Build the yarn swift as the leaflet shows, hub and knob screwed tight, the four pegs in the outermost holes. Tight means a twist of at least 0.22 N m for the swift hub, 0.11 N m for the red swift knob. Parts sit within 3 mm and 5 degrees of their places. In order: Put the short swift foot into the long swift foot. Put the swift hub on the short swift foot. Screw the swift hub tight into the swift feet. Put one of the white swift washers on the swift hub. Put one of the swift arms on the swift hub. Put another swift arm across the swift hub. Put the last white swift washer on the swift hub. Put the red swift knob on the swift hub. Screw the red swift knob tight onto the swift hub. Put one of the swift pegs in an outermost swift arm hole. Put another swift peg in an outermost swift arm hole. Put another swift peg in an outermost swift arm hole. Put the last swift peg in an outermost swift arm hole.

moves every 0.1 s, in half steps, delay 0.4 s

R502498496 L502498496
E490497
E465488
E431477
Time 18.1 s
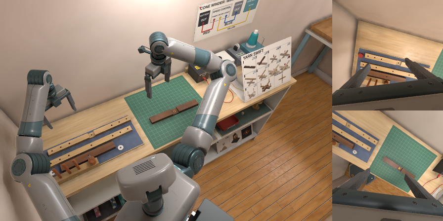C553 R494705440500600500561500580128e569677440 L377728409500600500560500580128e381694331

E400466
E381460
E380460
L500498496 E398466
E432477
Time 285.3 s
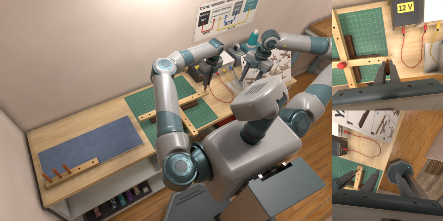C553 R610715459489599491564500423060e699651441 L563740482500600500586500550013e499665426

hold
hold
hold
hold
L500500497
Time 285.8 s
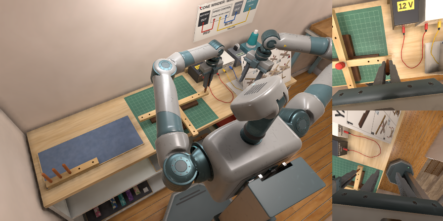C553 R610715459489599491564500423060e699651441 L564742481500600500586500550013e499666426

L500504497
L500506497
L500506497
L499506496
L499506496
L499506496
L499506496
hold
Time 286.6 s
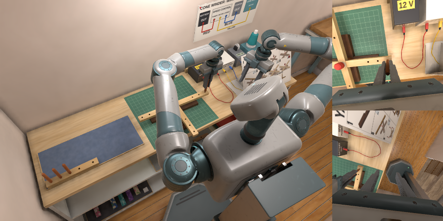C553 R610715459489599491564500423060e699651441 L564743481500600500586500550013e499667426

hold
hold
L500498497
hold
hold
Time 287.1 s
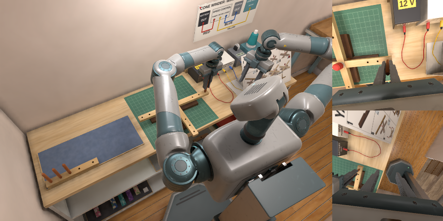C553 R610715459489599491564500423060e699651441 L564745481500600500586500550013e499668426

hold
L500500497
L500504497
L499506496
L499506496
L499506496
L500506497
L500506497
L500506497
hold
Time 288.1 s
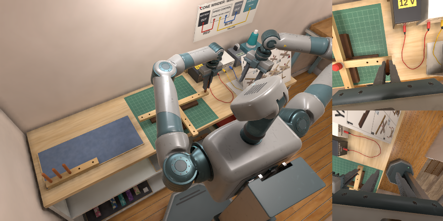C553 R610715459489599491564500423060e699651441 L564746481500600500586500550013e499669426

hold
hold
hold
hold
L499496499
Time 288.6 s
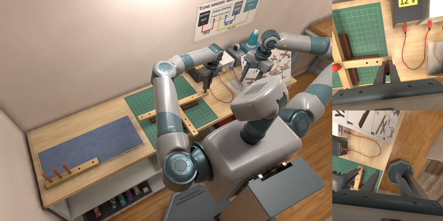C553 R610715459489599491564500423060e699651441 L564747481500600500586500550013e499670426

L499494499
L499490499
L499490499e506494500
L499490499e506494500
L499492499e506494500
L500494497
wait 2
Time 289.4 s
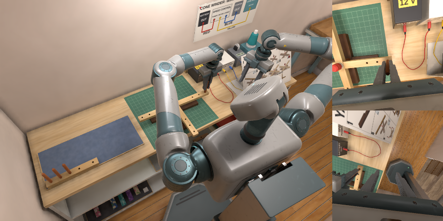C553 R610715459489599491564500423060e699651441 L564747481500600500586500550013e499669426

hold
hold
L500500497
L499504496
hold
L499502496501500499516
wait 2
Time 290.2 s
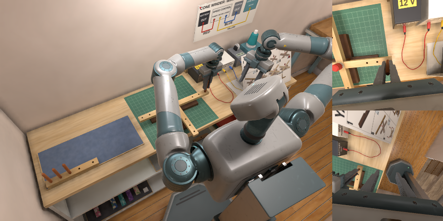C553 R610715459489599491564500423060e699651441 L564746481500600500586500550013e499668426

hold
hold
L499492499
L499484499
L499468499
L500454497
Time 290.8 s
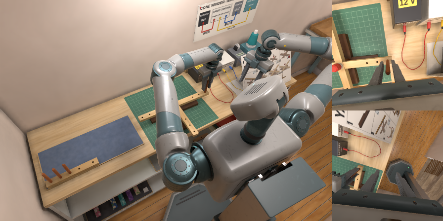C553 R610715459489599491564500423060e699651441 L564747481500600500586500550029e499669426

L500436497
L500424497
L497424497
L497432497e508464497
L496450496e510470499
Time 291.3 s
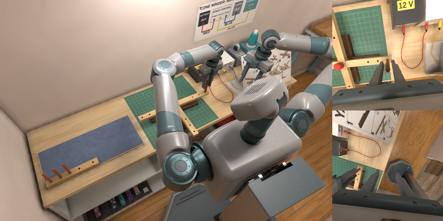C553 R610715459489599491564500423060e699651441 L564742481500600500586500550029e499667426

L499466496
L499480496
hold
hold
hold
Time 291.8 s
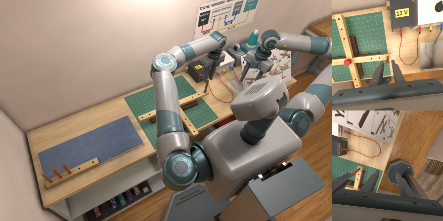C553 R610715459489599491564500423060e699651441 L564729481500600500586500550029e499659425

L493498493
L486500486
L470500476
L453500465
L435498452
L420498439
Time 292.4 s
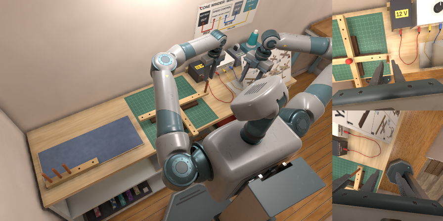C553 R610715459489599491564500423060e699651441 L563727481500600500586500550029e499657425

L405498428e391490467
L394500422e387488460
L387500420
L384502420
L384504418
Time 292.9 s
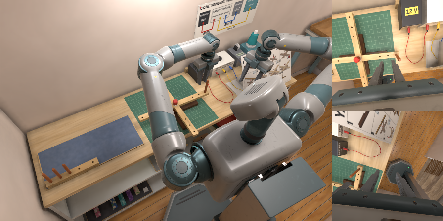C553 R610715459489599491564500423060e699651441 L552728473500600501586499550029e485657422

L384506415
L384504412e388500425
L384502412
L384500415
L384502415
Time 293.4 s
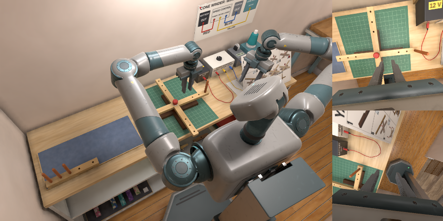C553 R610715459489599491564500423060e699651441 L529728457501600501586499550029e460655412

L381504415
L381504412e407510392
L380502413e414506385
L381500415
L383498416
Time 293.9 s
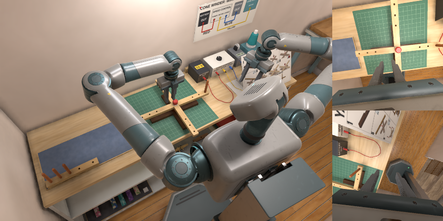C553 R610715459489599491564500423060e699651441 L506729440501600501586499550029e437655394

L384500418
L384500418
L386500416
L386500416e458512364
L386502416
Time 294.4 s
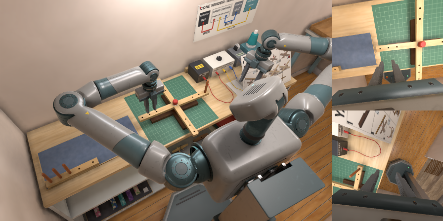C553 R610715459489599491564500423060e699651441 L482730423501600501586499550029e419657370

L383502416
L381504415
L383504416
L383504416
L387504418
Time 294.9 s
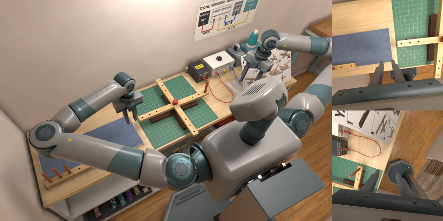C553 R610715459489599491564500423060e699651441 L458730407501600501586499550029e408661341

L387504420
L390504420
L391502419
L391500416
L389500416
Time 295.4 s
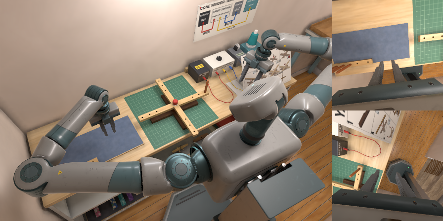C553 R610715458489599491564500423060e699651441 L434731390501600501586499550029e406667312

L389506416
L390514415
L398522420
L408528428
L424530440
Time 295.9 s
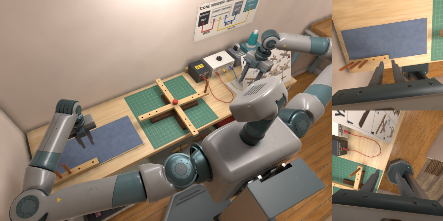C553 R610715458489599491564500423060e699651441 L412732374501600501586499550029e409672290

L439528450
L456520465
L470514476
L486506486
L494502494
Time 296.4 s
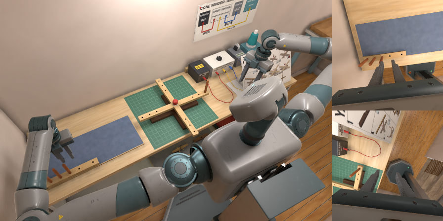C553 R610715458489599491564500423060e699651441 L392737359501600500586499550029e414675278

hold
hold
hold
hold
hold
